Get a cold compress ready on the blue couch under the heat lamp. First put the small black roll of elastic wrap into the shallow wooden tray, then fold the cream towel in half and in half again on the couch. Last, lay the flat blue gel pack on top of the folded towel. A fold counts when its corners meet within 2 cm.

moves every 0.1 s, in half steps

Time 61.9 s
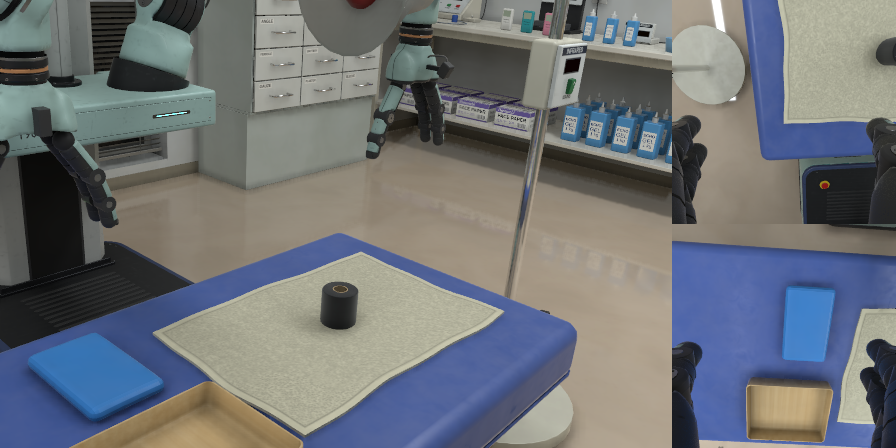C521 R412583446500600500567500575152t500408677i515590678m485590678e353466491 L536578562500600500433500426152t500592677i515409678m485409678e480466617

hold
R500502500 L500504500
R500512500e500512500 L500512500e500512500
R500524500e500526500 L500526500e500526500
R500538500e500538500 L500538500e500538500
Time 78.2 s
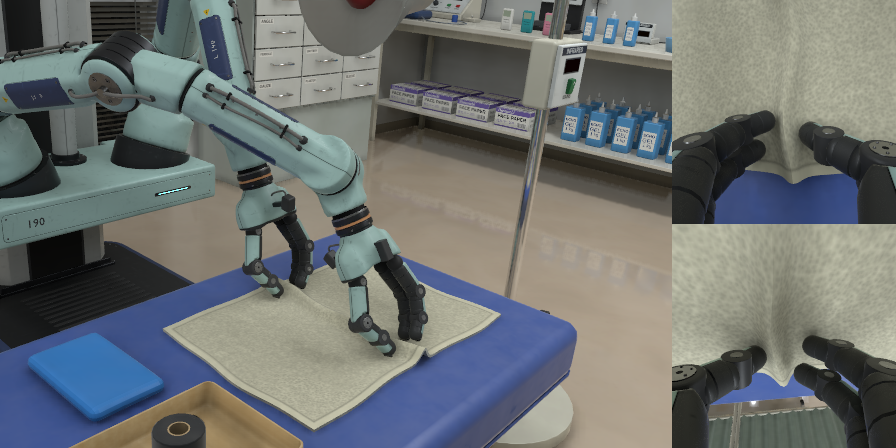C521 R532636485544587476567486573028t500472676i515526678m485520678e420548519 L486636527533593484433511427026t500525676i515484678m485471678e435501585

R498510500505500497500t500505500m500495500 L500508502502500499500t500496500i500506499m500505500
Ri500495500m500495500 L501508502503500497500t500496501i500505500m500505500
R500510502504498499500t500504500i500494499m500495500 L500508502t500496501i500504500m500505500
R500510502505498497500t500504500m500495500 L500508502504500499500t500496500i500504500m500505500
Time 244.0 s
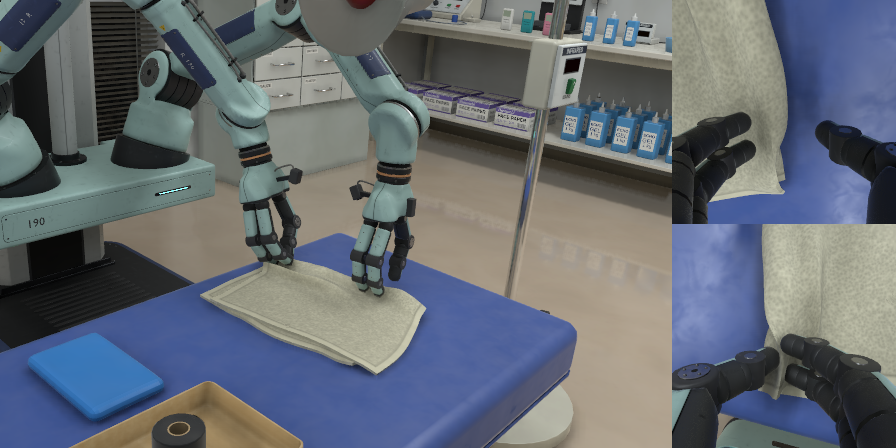C521 R482633548530594483450500413001t500485675i515506678m485510676e403503543 L528633529499600492557507582060t500542677i515459678m485460679e485527602

L488518483
L494522492500502500500m500499500
L497524497
L499520498
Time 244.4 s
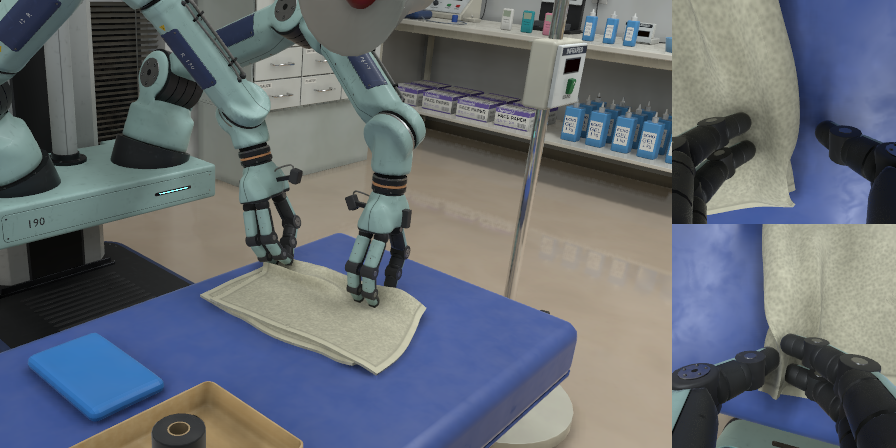C521 R482633548530594483450500413001t500485675i515506678m485510676e403503543 L527637527499600493557507582060t500542677i515460678m485460678e485529600

hold
hold
L500510500t500498500i500501501m500501500
L500510500500498502500t500495500i500504501m500505500
hold
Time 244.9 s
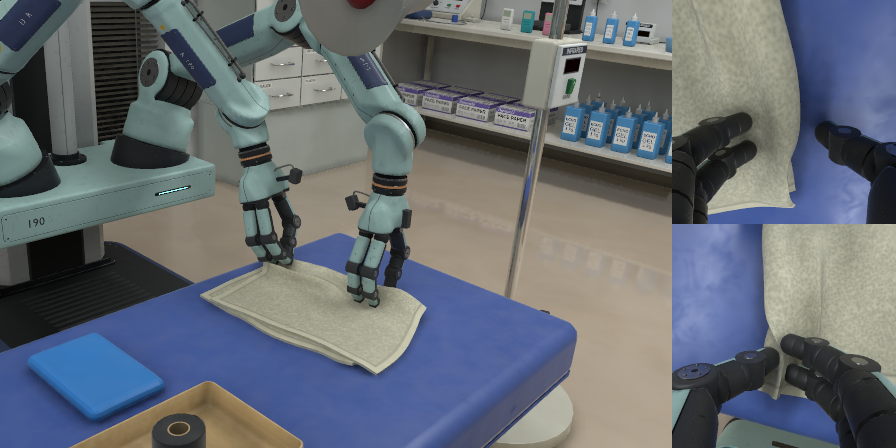C521 R482633548530594483450500413001t500485675i515506678m485510676e403503543 L527637527499600492557507582057t500541677i515461678m485462678e485529599

Lt500495500i500505500m500505500
Lt500495500i500505500m500505500
L500510502498500501500t500495500i500505500m500505500
Lt500495500i500505500m500505500
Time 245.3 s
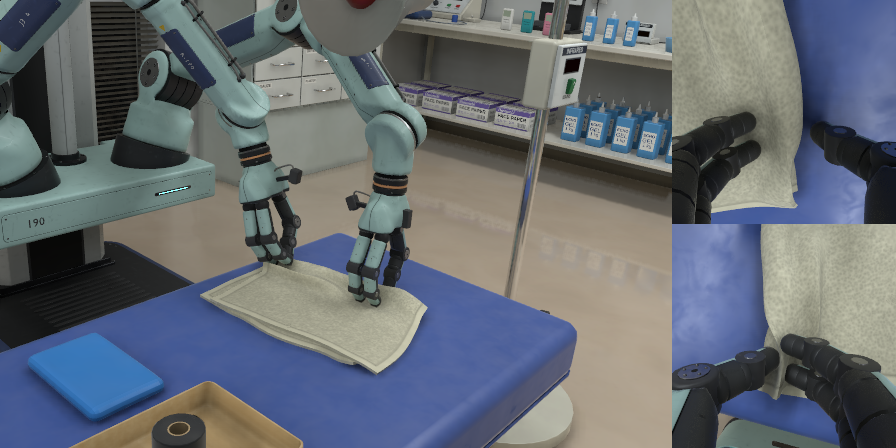C521 R482633548530594483450500413001t500485675i515506678m485510676e403503543 L527637527498600491557508582049t500536677i515465678m485466678e485530600

Lt500495500i500505500m500505500
Lt500495500i500505500m500505500
Lt500495500i500505500m500505500
L500510502498500501500t500495500i500505500m500505500
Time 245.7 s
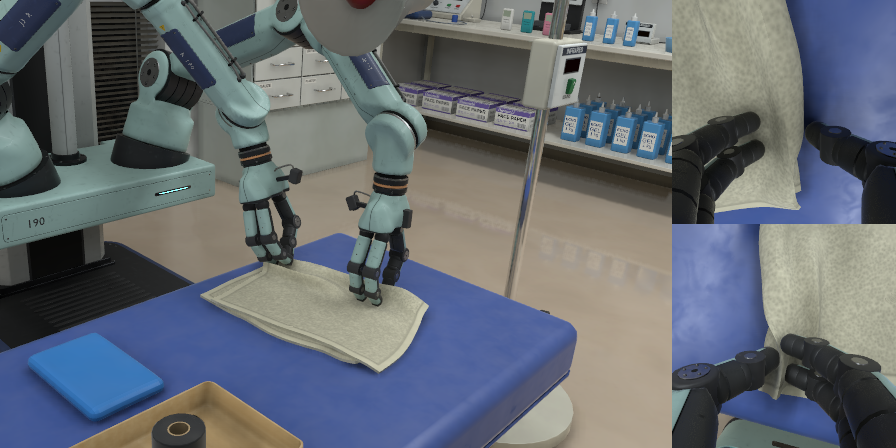C521 R482633548530594483450500413001t500485675i515506678m485510676e403503543 L527637526498600491557509582040t500532677i515469678m485470678e485530600

Lt500495500i500505500m500505500
L501510502498500501500t500495500i500505500m500506500
Lt500495500i500505500m500506500
L500510502500500502500t500495500i500505500m500506500
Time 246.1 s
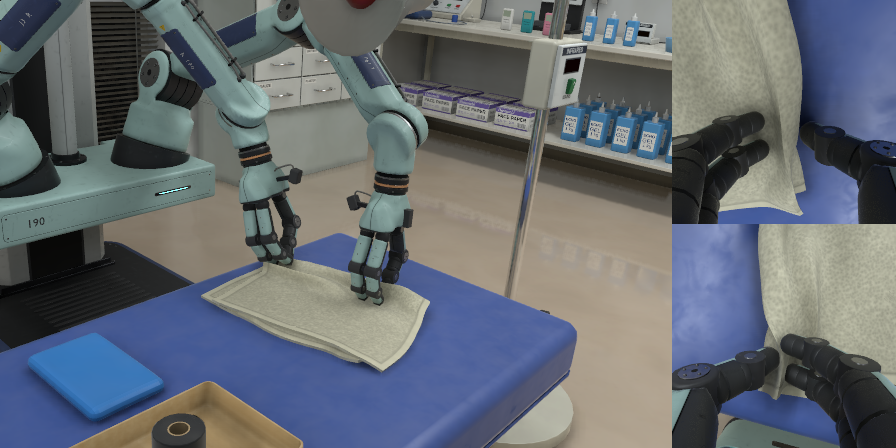C521 R482633548530594483450500413001t500485675i515506678m485510676e403503543 L527637526497599489557510582030t500526676i515473678m485474679e486529601

L500510502500500502500t500495500i500505500m500506499
L501510504498500501500t500495500i500505500m500506499
L501510504498500501500t500496500i500505500m500506499
Lt500496500i500505500
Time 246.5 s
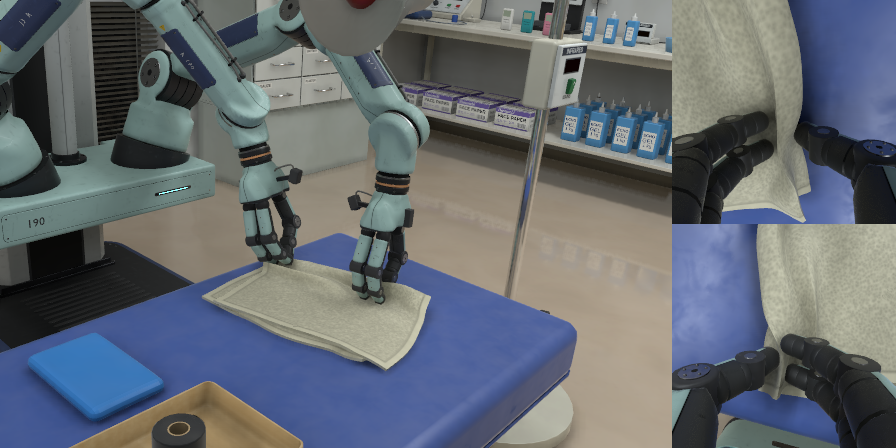C521 R482633548530594483450500413001t500485675i515506678m485510676e403503543 L527637527496599488557513582020t500521676i515477678m485479678e487529602

L500510502499500504500t500496500i500505500m500505500
L500510502497500503500t500496500i500505500m500505500
L499510504497500503500t500496500i500505500m500505500
L500510502498500501500t500496500i500505500m500506500
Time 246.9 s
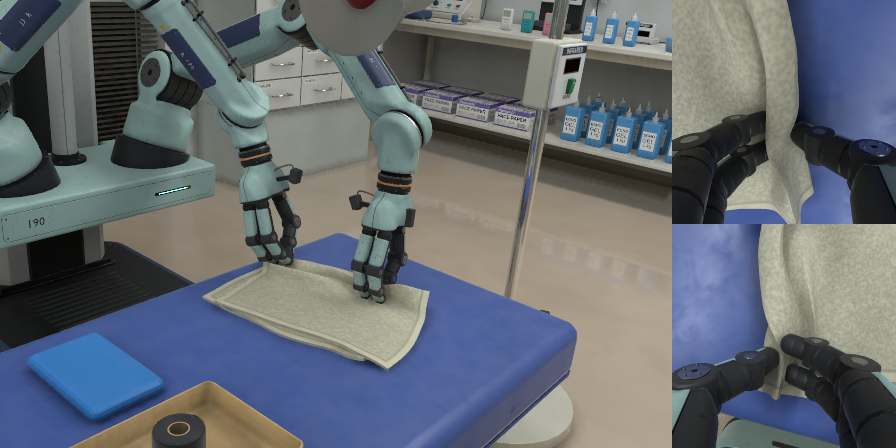C521 R482633548530594483451500413001t500485675i515506678m485510676e403503543 L527637527494599485556515581014t500517676i515481678m485482679e488530604

L500510502498500501500t500495500i500505500m500506499
L500510502i500506500m500502499
L500510502500500502500t500499500i500506500
Lt500499499i500503499m500503499
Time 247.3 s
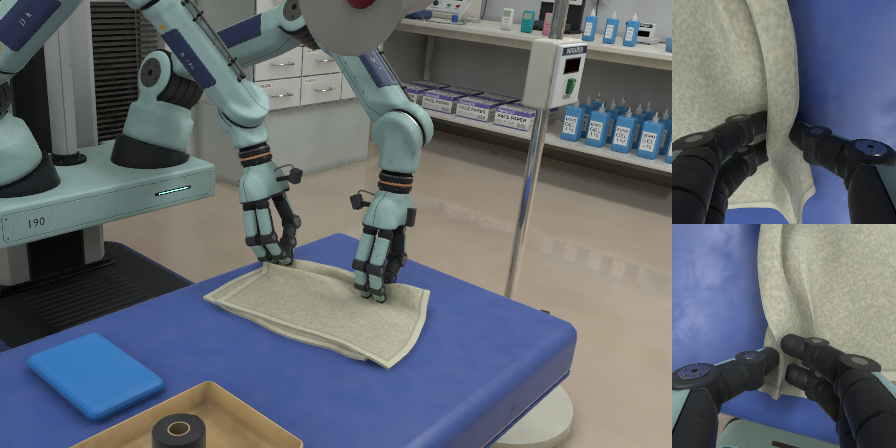C521 R482633548530594483450500413001t500485675i515506678m485510676e403503543 L527637527493599484556517581011t500516677i515483680m485482679e488530605

Lt500489495i500510495m500511496
Lt500479490i500518492m500518493
L500510502t500472486i500523490m500523490
Li500521491
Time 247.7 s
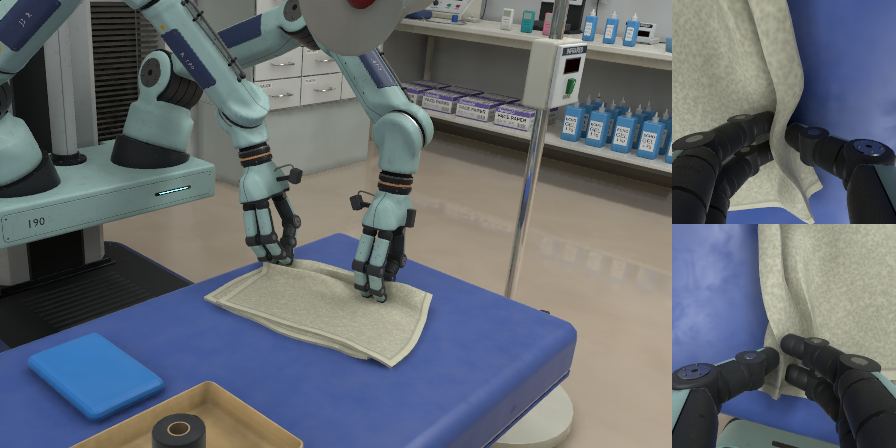C521 R482633548530594483450500413001t500485675i515506678m485510676e403503543 L527637526493598484556517581004t500512675i515486677m485485677e488530605

hold
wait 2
R500496500 L500504502500500500500
R499488498500500502500 L500496500496500501500
R496476491497500503500 L497484495491498504500
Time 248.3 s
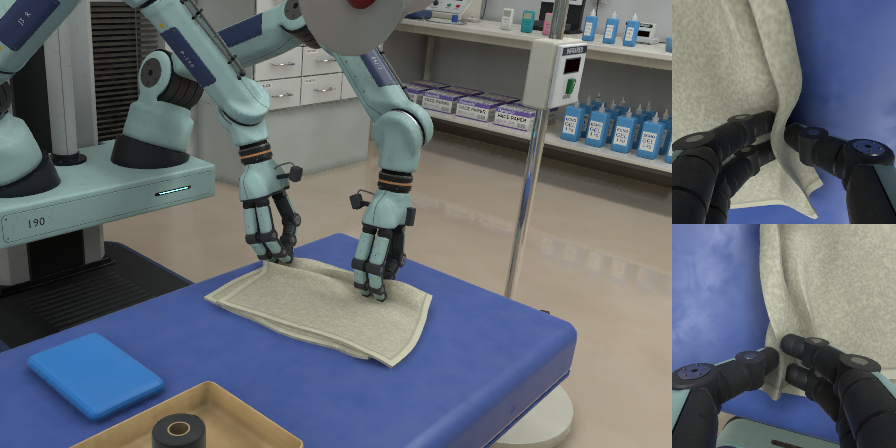C521 R482631548530594483451499413001t500485675i515506678m485510676e402503542 L527636526492598482556519581003t500511675i515486677m485487677e489530606

R495464486495500503500 L497470489486496505500
R491450477493500502500 L491452477480494507500
R489440468493500504500e465476483 L488440466475494510500
R486432459492500506500e460474480 L486432459472492512500
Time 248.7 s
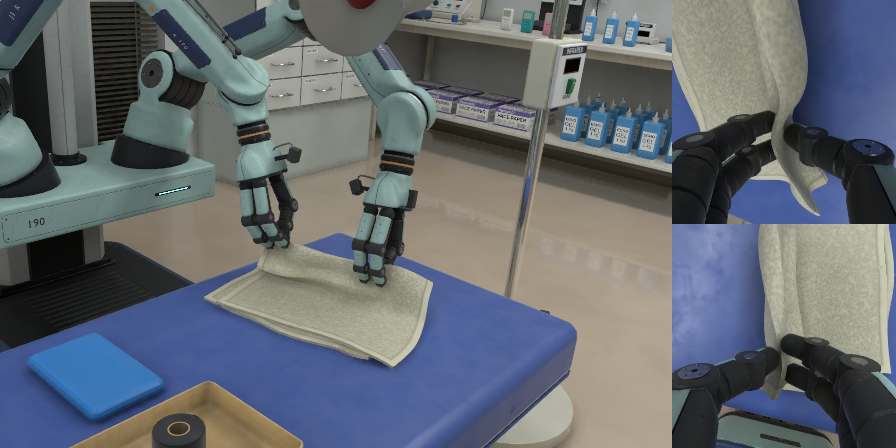C521 R480621542528594478451494413001t500485675i515506679m485510676e397498541 L525626521488594467551534579002t500511675i515485677m485487677e490526612

R484434457492500506500e461474484 L485434455473494510500
R488456472e475484494 L489456470480496505500
Re492496498 Lt500477488
R500502498498502501500
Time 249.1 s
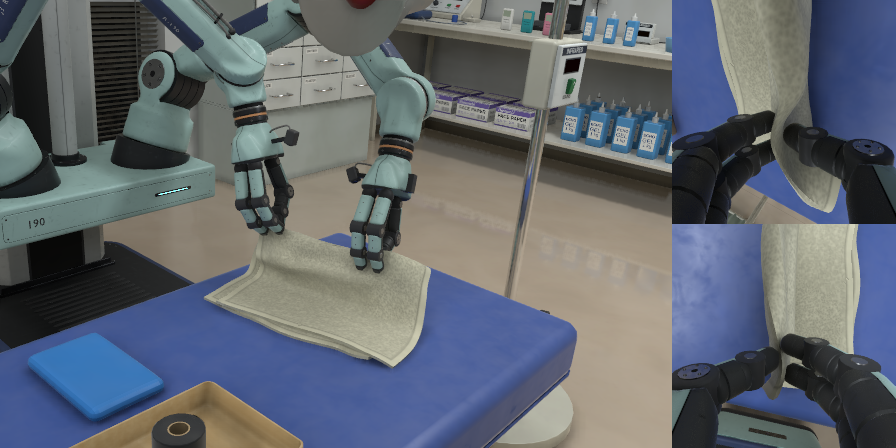C521 R478613538526594476451491413001t500485675i515506679m485510676e391495538 L523619515486589457548544576002t500511675i515485678m485487677e491524617

R500500500
hold
L500500500
hold
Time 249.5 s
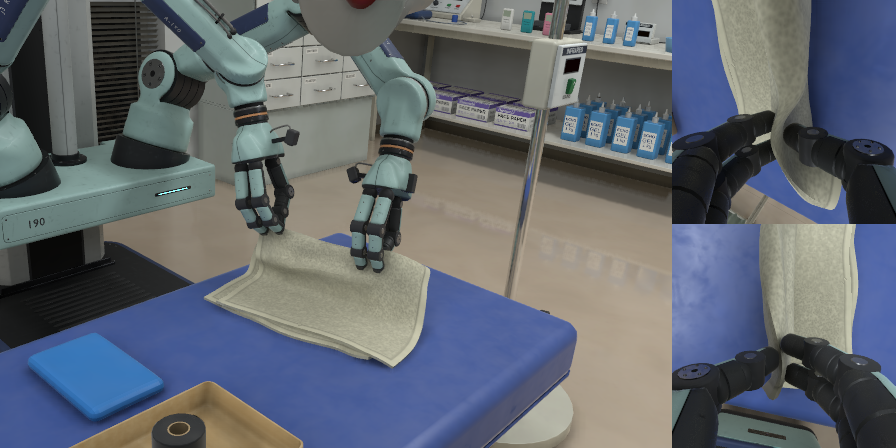C521 R478613537525593475450490414001t500485675i515506679m485510676e391495539 L523619515486589457548545576002t500511675i515485678m485487677e491524617

hold
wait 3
R512496517499502504500 L507510514497502503500
R523492533496506507500 L514518528496506507500
R528490542493508511500 L517526537495508511500
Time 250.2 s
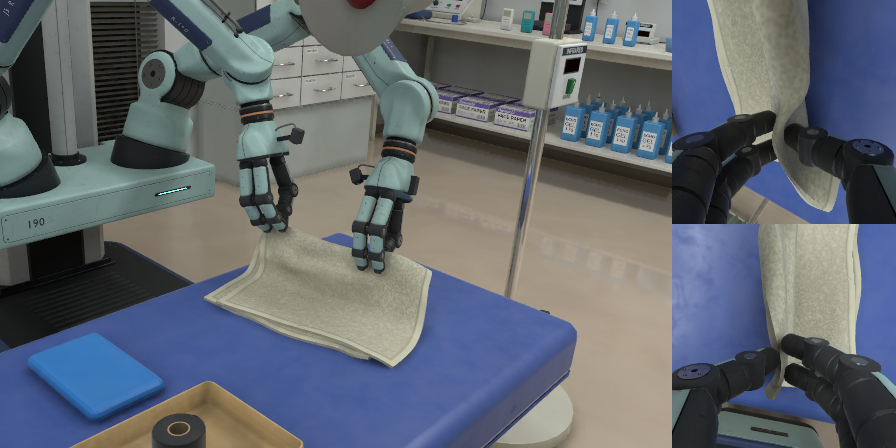C521 R480612541522594473449488415001t500485675i515506679m485511676e394496542 L524620518483588456548547574002t500511675i515485678m485487677e493526619

R527490540493508511500 L514524534493508511500
R527490540493510511500 L516524535494506509500
R529490540493510511500 L516522535494508509500
R527490540494508509500 L516524535496508509500
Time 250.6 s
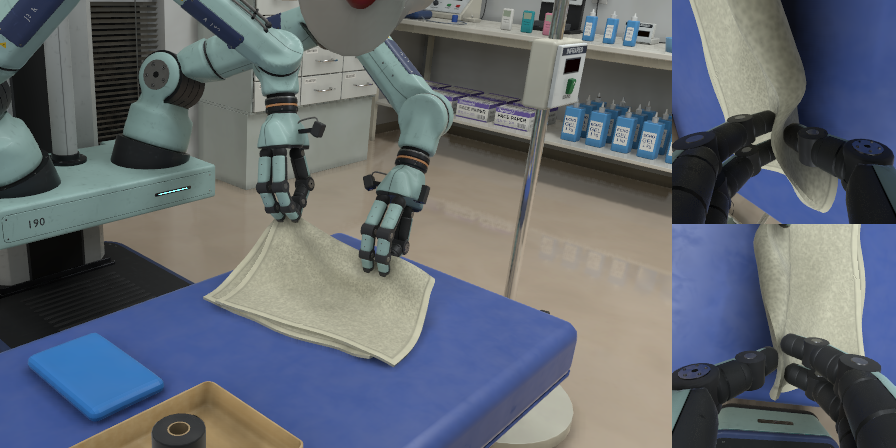C521 R486610549513594468445480419001t500485675i515506679m485511676e403501551 L527625525475585453548553570002t500510675i515485678m485487677e498532625

R526492537496508509500 L514524533496506509500
R516494525 L509514521497504505500
hold
hold
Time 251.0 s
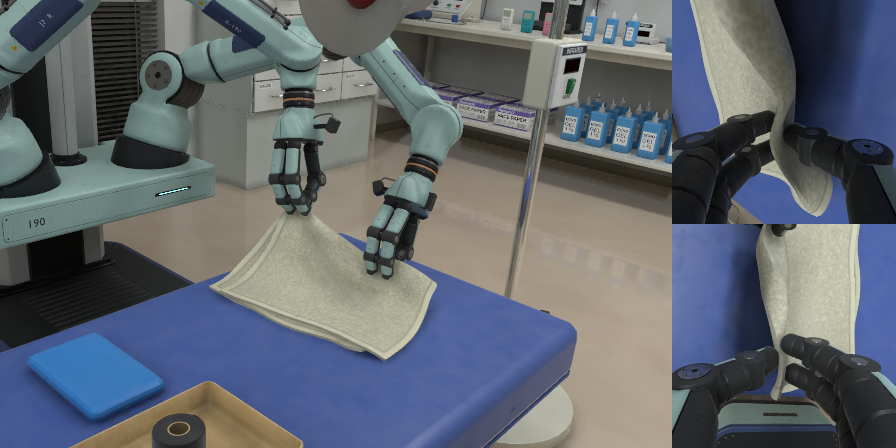C521 R489609554508594465443476421001t500485675i515506679m485511676e407504557 L529628530470582452548557567002t500510675i515485678m485487677e501537628

L500500500
hold
hold
hold
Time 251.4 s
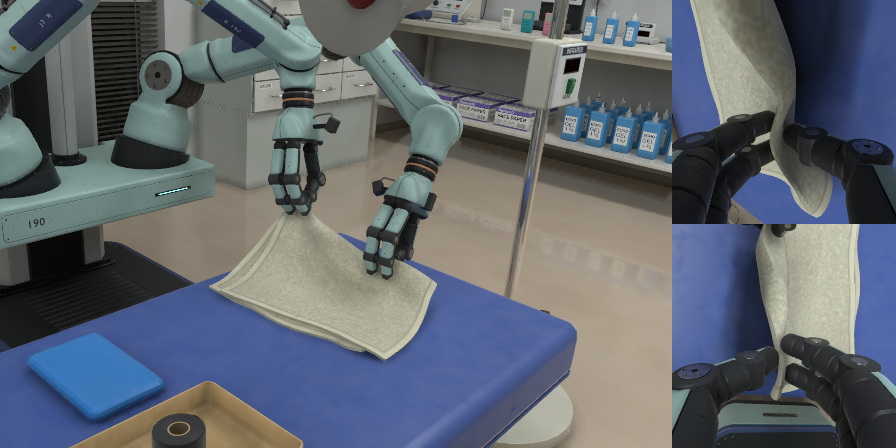C521 R489609554508594466443476421001t500485675i515506679m485511676e407504556 L529628530470583452548556567002t500510675i515485678m485487677e501537628

R501500504 L510498511498500501500t500478488i500521491
R502500507 L517498521495500503500t500488493i500512494m500510495
R504500507 L524498529495500503500t500508499i500495498m500493499
R503498505 L522498526495500503500t500522502i500484500m500482501
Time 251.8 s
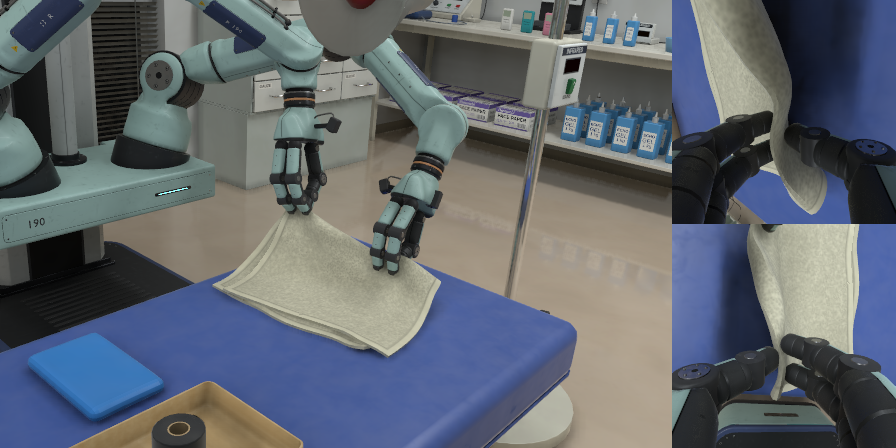C521 R490609555508594466443476421001t500485675i515506679m485511676e408505557 L533628534468581450547559565008t500514674i515483676m485484676e502538631

R503498505 L520498526495500505500t500525503i500481501m500480501
R504500507 L520500526495500505500
R504500507 L520498526495500505500t500507500i500494500m500494500
R503500505 L522498528495500505500t500501500i500499500
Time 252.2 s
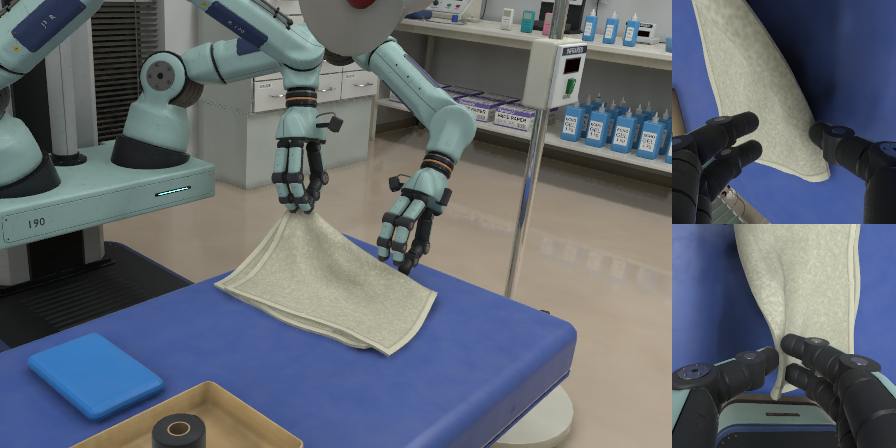C521 R491609556508594466443476421001t500485675i515506679m485511676e408505558 L537627539466578447545563563046t500535676i515467678m485467678e504541636

R503500505 L522498528495500505500t500499500
R503500505 L520500526495500503500
L511500513
hold
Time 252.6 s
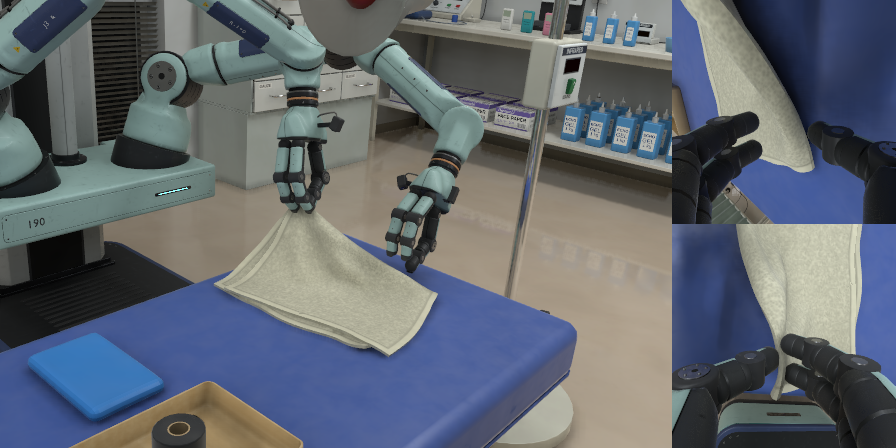C521 R491609557508594465443476421001t500485675i515506679m485511676e409506559 L540627544464576445544565561045t500535677i515467678m485467678e505543639

L500498500
hold
hold
R500484498501500502500e500500492 L496498507502494515500t500503500i500496500m500497500
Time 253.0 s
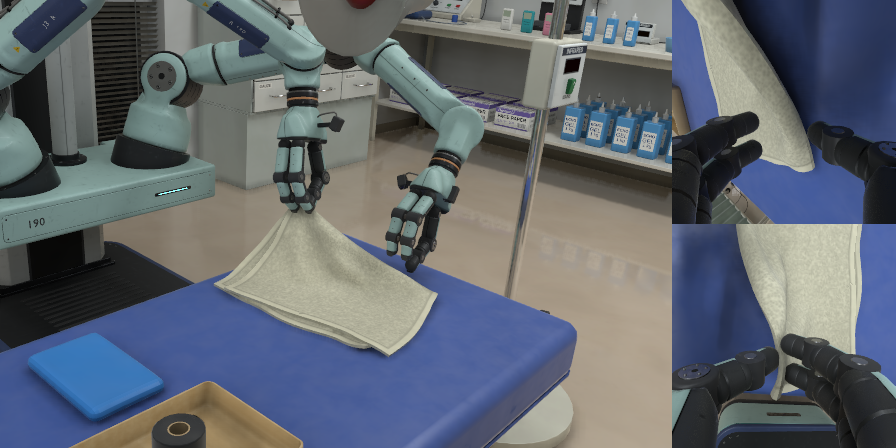C521 R491609557508594466443476421001t500485675i515506679m485511676e409506559 L540627544464575445543566562045t500535677i515467678m485467678e505543639

R501470494503502505500e499500487 L494494517504486532500
R502462492504502507500 L495492521507482539500t500503500m500497500
R500462494504502507500 L495490521507480539500
R500462494504502507500 L493490521508480541500
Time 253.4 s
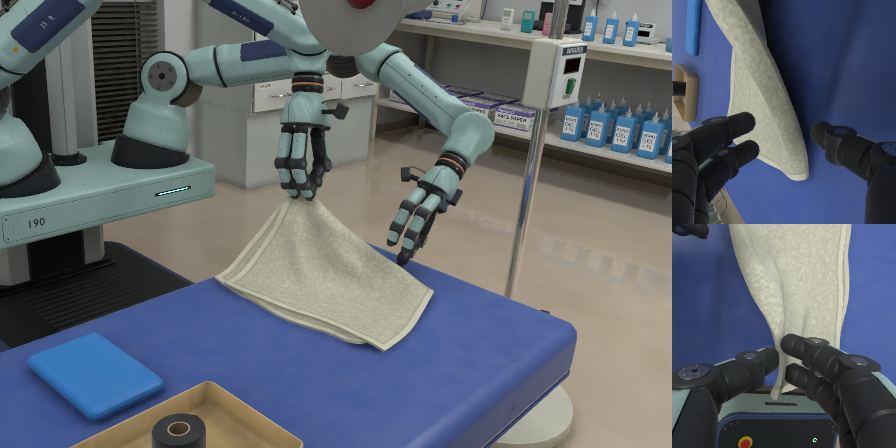C521 R491601556503595468443476421001t500485675i515506679m485511676e408505557 L539625548452567443516570569052t500538677i515463678m485464678e506548639

R500462492504504507500 L494492523508482541500
R500464492504504507500 L493492521507482539500
R498466493504502507500 L493492521505484536500
R499478496 L495494513504490524500
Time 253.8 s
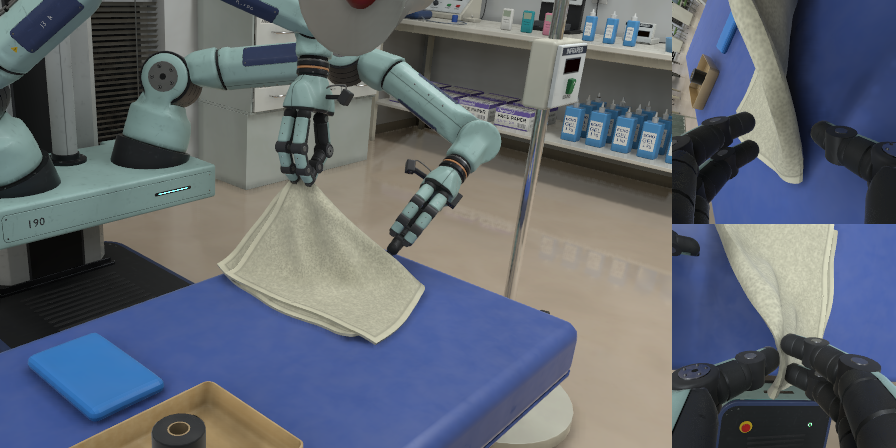C521 R491594554498596472443476421001t500485675i515506679m485511676e408505556 L537623552443556440488567573052t500538677i515463678m485464678e508553640

hold
L500500500
hold
hold
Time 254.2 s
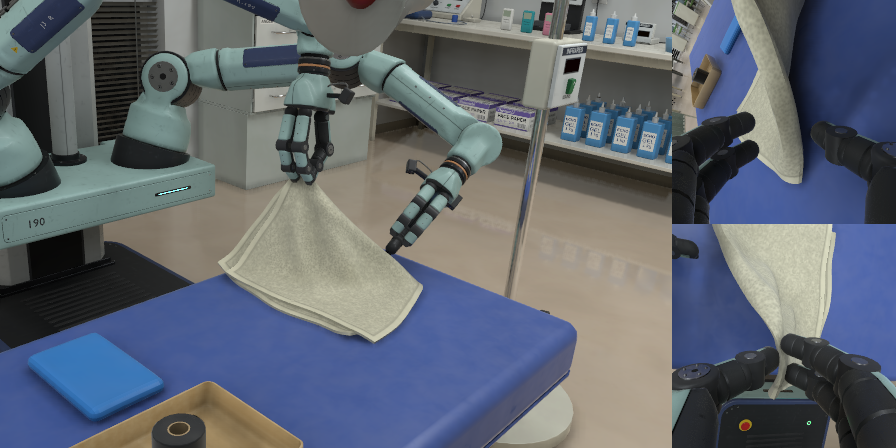C521 R491594554498596471443475421001t500485675i515506679m485511676e408505556 L537623552442555440487567573052t500538677i515463678m485464678e508554640

hold
hold
hold
hold
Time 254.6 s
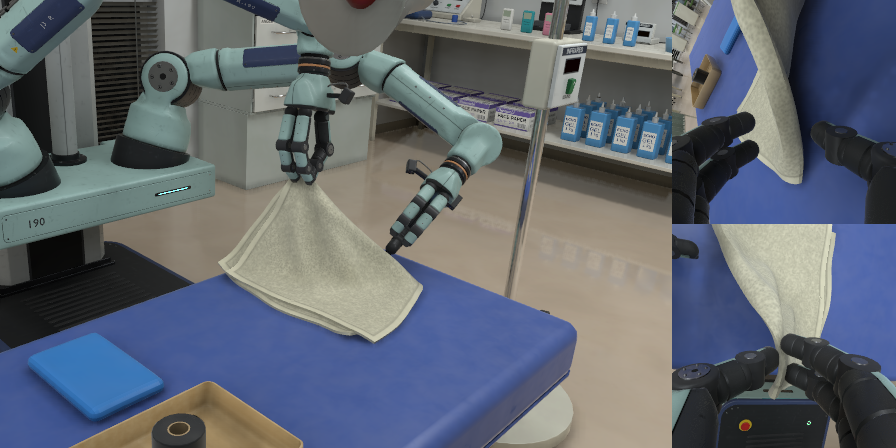C521 R491594554498596471443475422001t500485675i515506679m485511676e408505556 L537623552442555440487567573052t500538677i515463678m485464678e508554640

hold
hold
hold
hold
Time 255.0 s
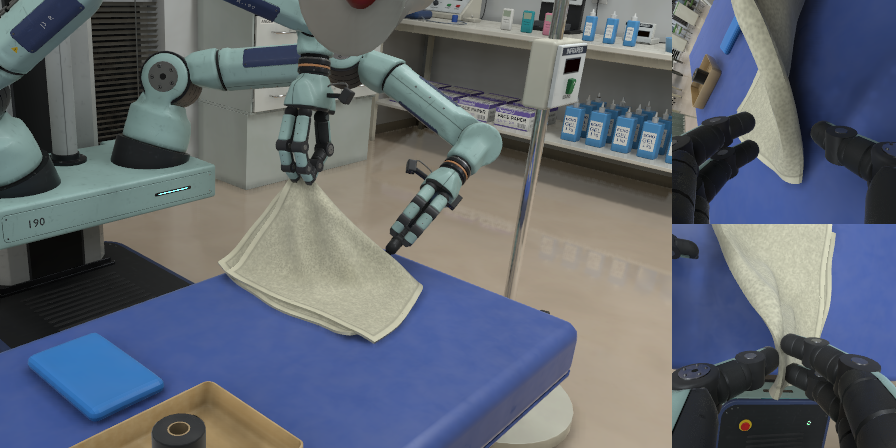C521 R491594554498596471443475422001t500485675i515506679m485511676e408505556 L537623552442555440487567573052t500538677i515463678m485464678e508554640

hold
hold
hold
hold
hold
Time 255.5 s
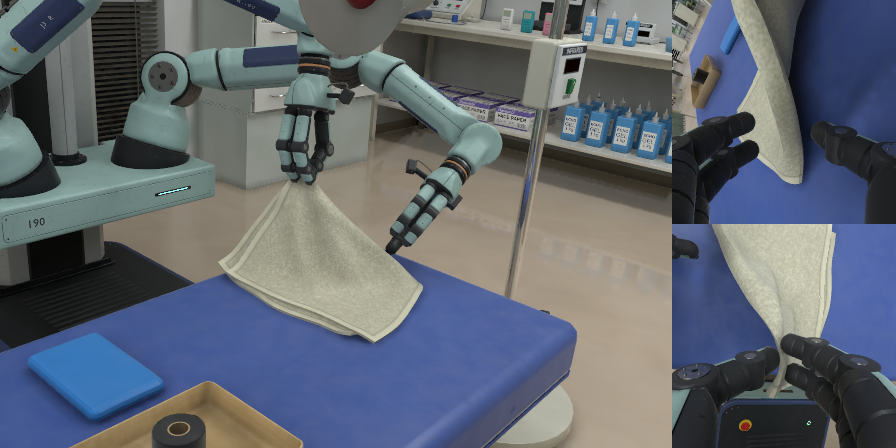C521 R491594554498596471443475422001t500485675i515506679m485511676e408505556 L537623552442555440487567573052t500538677i515463678m485464678e508554640

hold
hold
hold
hold
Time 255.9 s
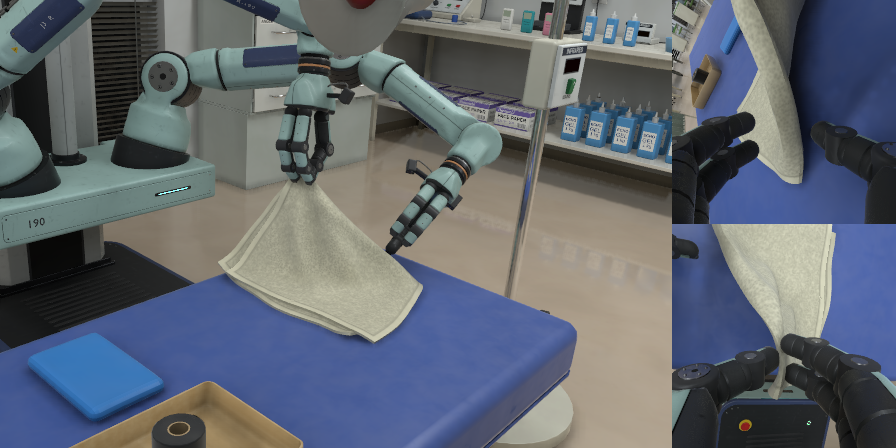C521 R491594554498596471443475422001t500485675i515506679m485511676e408505556 L537623552442555440487567573052t500538677i515463678m485464678e508554640

hold
hold
hold
hold
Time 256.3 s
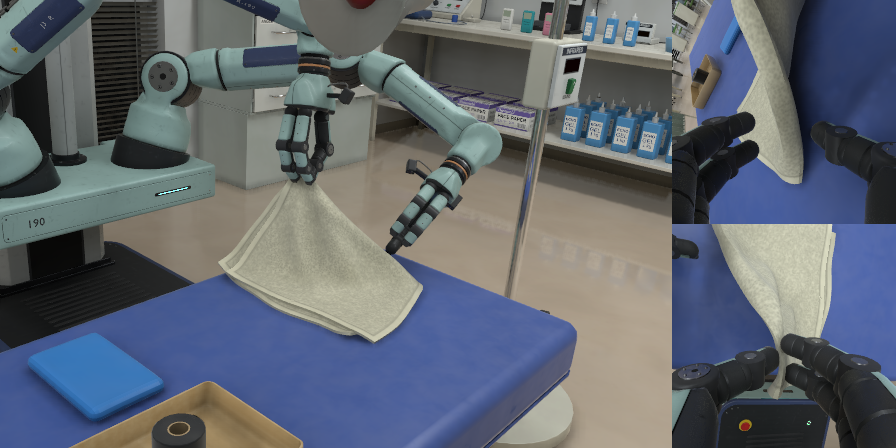C521 R491594554498596471443475422001t500485675i515506679m485511676e408505556 L537623552442555440487567573052t500538677i515463678m485464678e508554640

hold
hold
hold
hold
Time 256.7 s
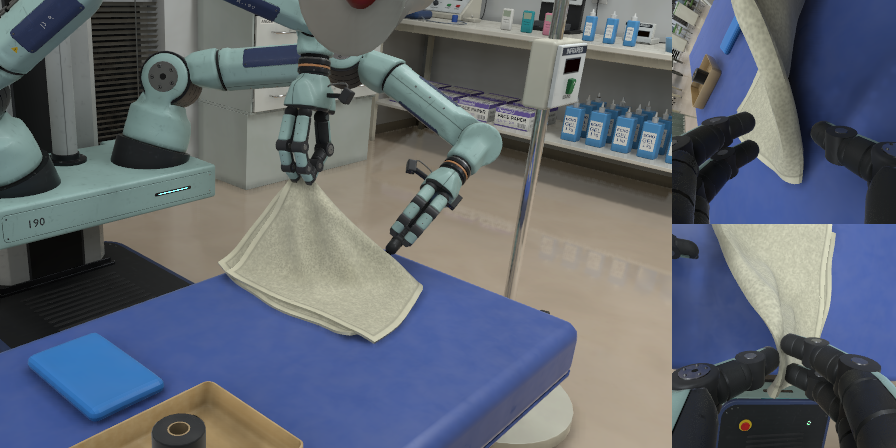C521 R491594554498596471443475422001t500485675i515506678m485511676e408505556 L537623552442555440487567573052t500538677i515463678m485464678e508554640

hold
hold
hold
hold
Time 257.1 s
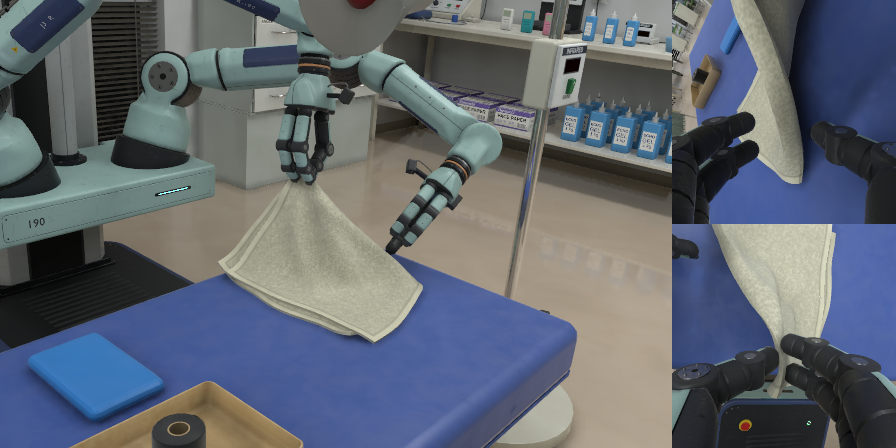C521 R491594554498596471443475422001t500485675i515506678m485511676e408505556 L537623552442555440487567573052t500538677i515463678m485464678e508554640

hold
hold
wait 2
L490502508490488506500t500502500i500498500m500498500
L478506515483476512500t500504500i500496500m500496500
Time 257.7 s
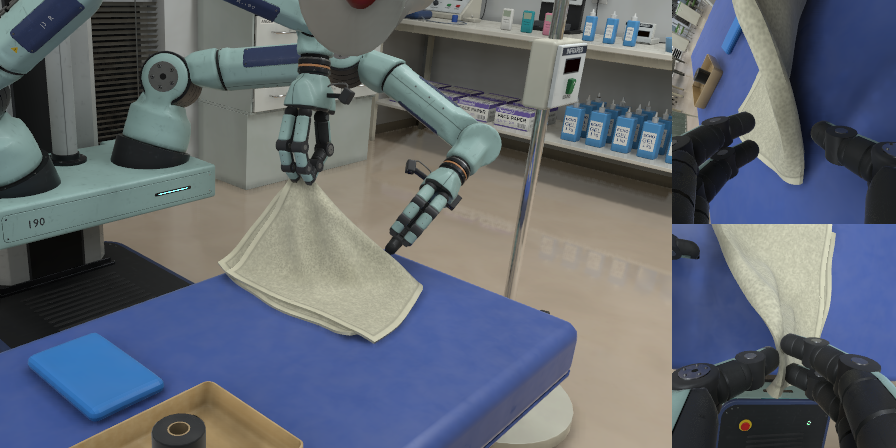C521 R491594554498596471443475422001t500485675i515506678m485511676e408505556 L537623552443553437484568571053t500538677i515463678m485463678e508554643

L472508522478468515500
L470506519475464516500
L467508523473460518500
L465510524471458517500
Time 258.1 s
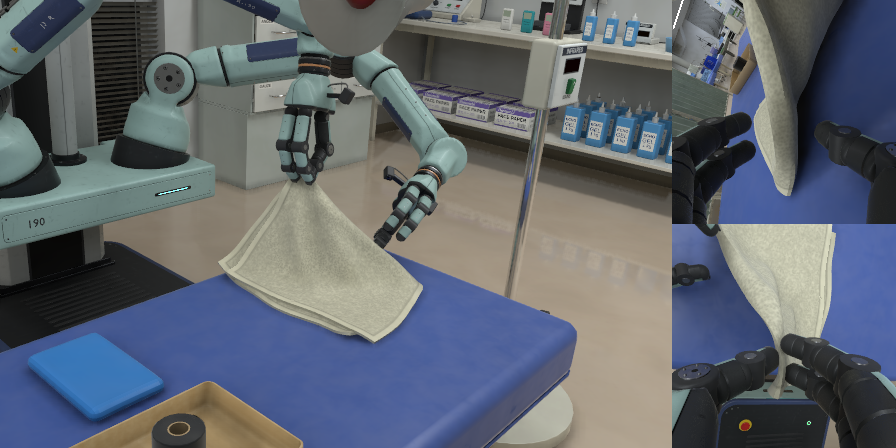C521 R491594554498596471443475422001t500485675i515506678m485511676e408505556 L531625556456534417460575552059t500541677i515460678m485460678e507552665

L470508519476466514500
L483504510486482507500
L495500503495494503500
L500500500
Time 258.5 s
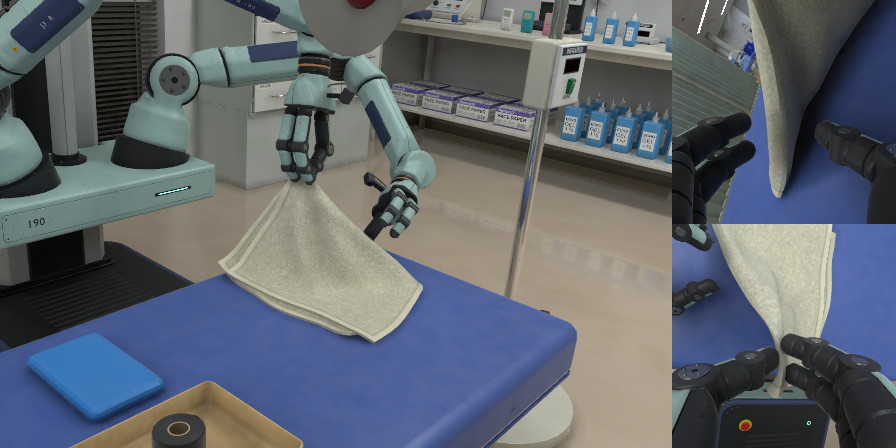C521 R491594554498596471443475422001t500485675i515506678m485511676e408505556 L527625558468522408448577537059t500542677i515459678m485460678e505556677

hold
hold
L494502484t500499500i500501500m500501500
L489506470
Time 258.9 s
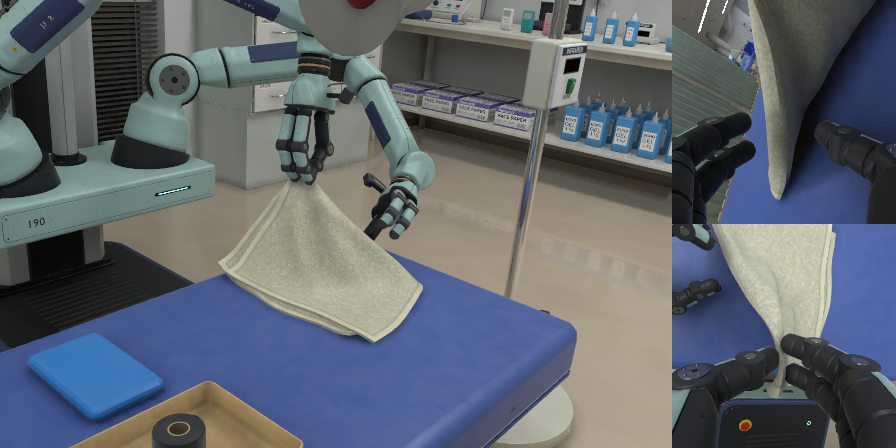C521 R491594554498596471443475422001t500485675i515506678m485511676e408505556 L527626556468522408448577536059t500541677i515460678m485460678e505556677

L487508462t500494499i500504500m500504500
L488508464t500499500i500501500m500501500
L487508462t500498500i500502500m500502500
L488508464t500501500
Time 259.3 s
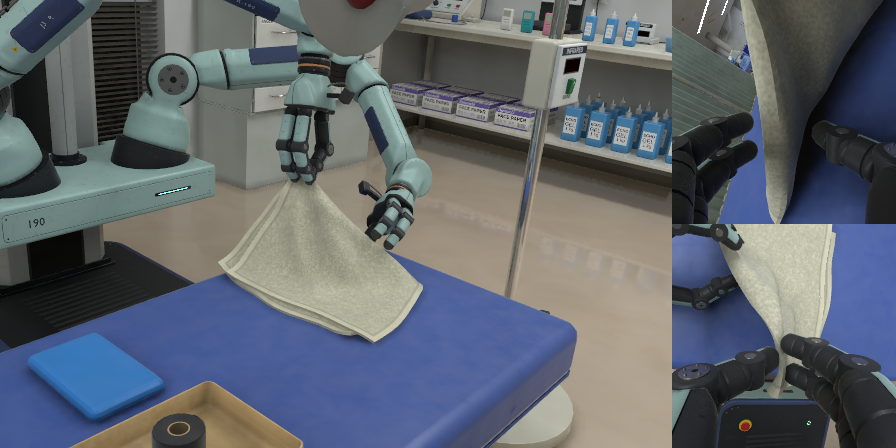C521 R491594554498596471443475422001t500485675i515506679m485511676e408505556 L524627550468522408448577537054t500539676i515462678m485462678e507559673

L493504478
hold
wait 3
Lt500497500i500503500m500503500
Lt500496500i500504500m500505500
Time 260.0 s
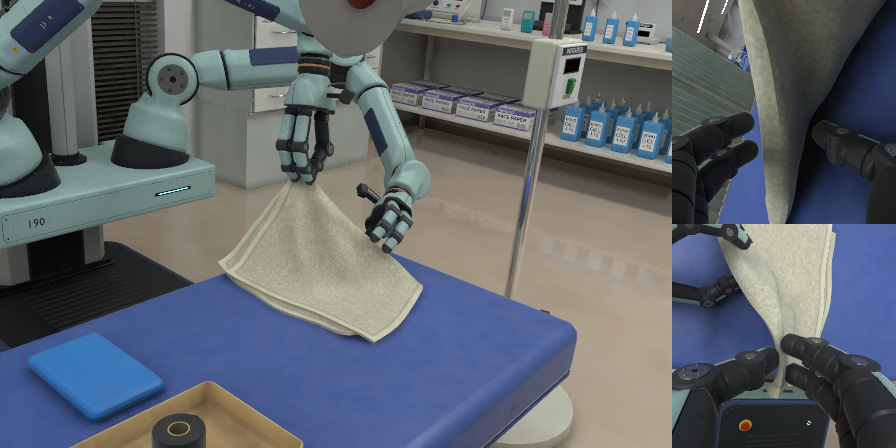C521 R491594554498596471443475422001t500485675i515506679m485511676e408505556 L524628547468522408448577536053t500539676i515463678m485463678e507560671

Lt500496500i500504500
Lt500496500i500504500m500505500
Lt500496500i500504500m500504500
Lt500496500i500504500m500504500
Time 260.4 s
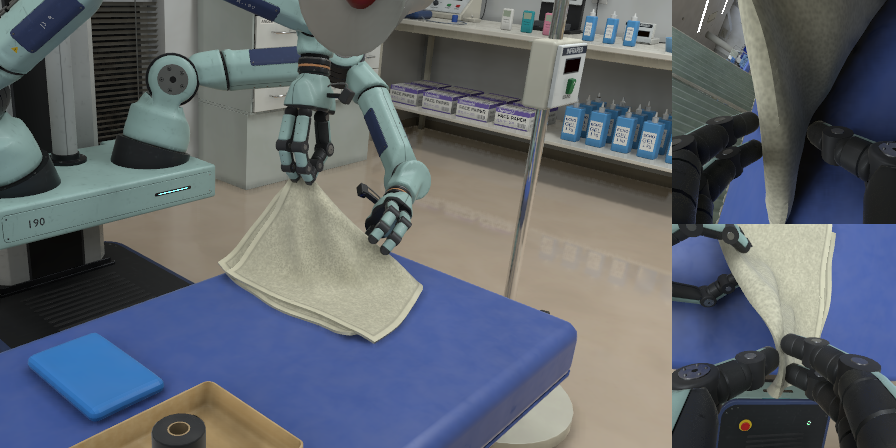C521 R491594554498596471443475422001t500485675i515506679m485511676e408505556 L524628547468522408448577536042t500533676i515468678m485469678e507560671

Lt500496500i500504500m500504500
Lt500496500i500504500m500504500
Lt500496500i500504500m500504500
Lt500496500i500504500m500504500
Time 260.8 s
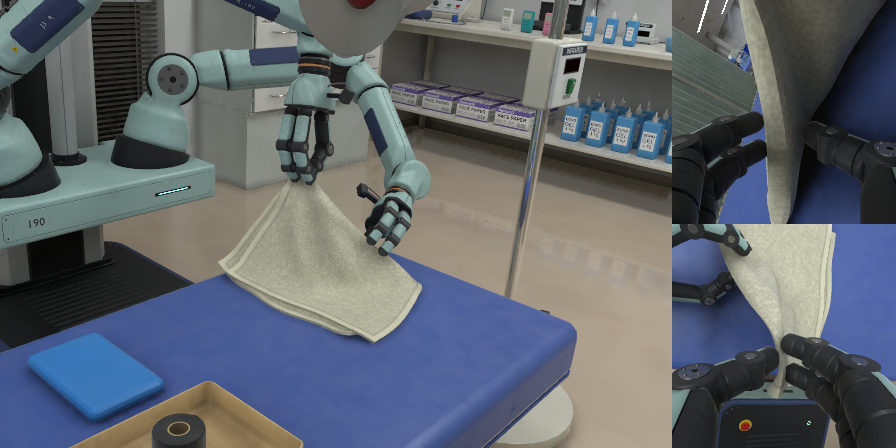C521 R491594554498596471443475422001t500485675i515506679m485511676e408505556 L523628547468522408448577536033t500528676i515472678m485474678e507560671

Lt500496500i500504500m500504500
Lt500496500i500504500m500504500
Lt500496500i500504500m500504500
Lt500496500i500504500m500504500
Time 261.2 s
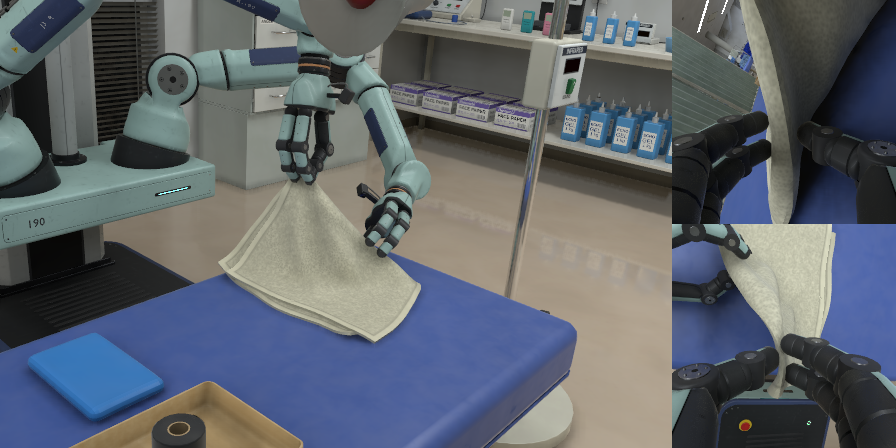C521 R491594554498596471443475422001t500485675i515506679m485511676e408505556 L523628547468522408448577536024t500524676i515477678m485478678e507560671

Lt500496500i500504500m500504500
Lt500496500i500504500m500504500
Lt500496500i500504500m500504500
Lt500496500i500504500m500504500
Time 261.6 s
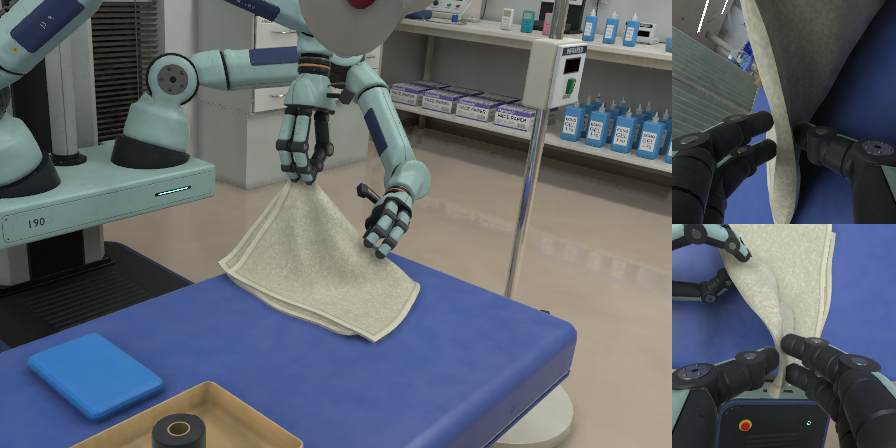C521 R491594554498596471443475422001t500485675i515506679m485511676e408505556 L523628547468522408448577536014t500519676i515482678m485483678e507560671

Lt500496500i500504500m500504500
Lt500496500i500504500m500504500
Lt500496500i500504500m500504500
Lt500496500i500505500m500505500
Lt500495500i500505500m500505500
Lt500495500i500505500m500506500
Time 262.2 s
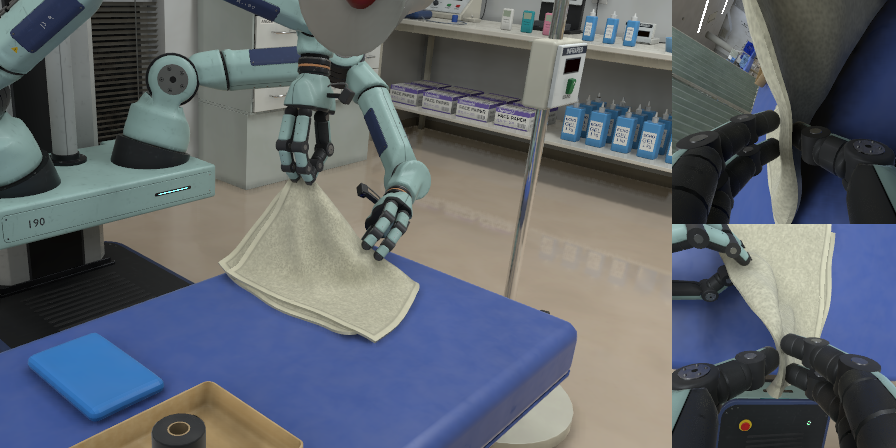C521 R491594554498596471443475422001t500485675i515506679m485511676e408505556 L523628547468522408448577536005t500515678i515487679m485487679e507560671

Lt500499499i500506499m500508499
Li500507499m500509498
Li500507499m500504498
Li500507499
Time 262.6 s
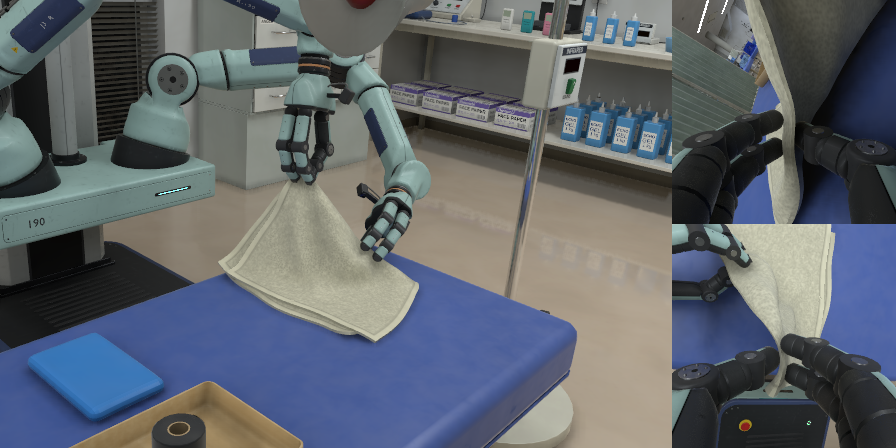C521 R491594554498596471443475422001t500485675i515506679m485511676e408505556 L523628547468522408448577536005t500517678i515491679m485489679e507560671

Lt500495498i500504498m500506498
Lt500484493i500511494m500515494
Lt500475488i500518490m500522490
R498496500 L500496498500500498500t500470484i500522488m500525487
R499494498 L501490494499502496500t500471485
R500492494498498500500 L503478486498504491500i500521489
